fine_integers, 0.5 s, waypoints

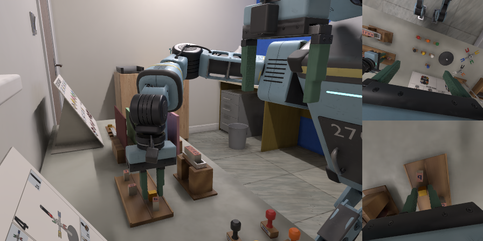R 543 -259 34, 0 0 -100, 99 -10 0, 27. L 432 -6 312, 0 0 -100, 0 100 0, 110. Base. Camera 735 265 365, -45 -86 -26, -89 46 -1
54263,-25928,3385,23289,21001,3,2704,43218,-629,31236,7,-31414,1,11000,0,0,0

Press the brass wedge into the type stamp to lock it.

54266,-25954,3379,23381,20898,5,4,43217,-634,31248,9,-31416,2,11000,-2,3,1
